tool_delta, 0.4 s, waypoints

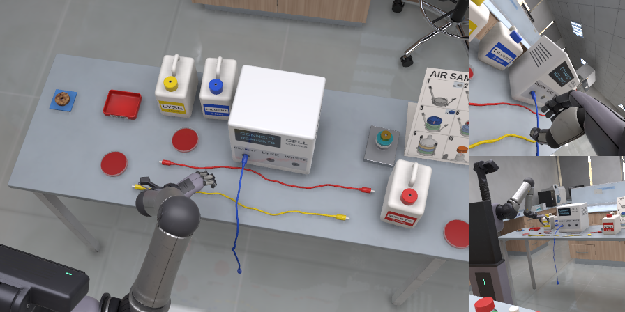R -177 1564 636, 32 92 22, 77 -39 50, 30, tips 13 18 104, 18 61 105, 3 61 105, -10 61 102. Base. Camera 2538, -5 91 42, 100 6 0

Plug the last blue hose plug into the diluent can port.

R431581513473499449501t500500500i500500500m500500500 B500500500
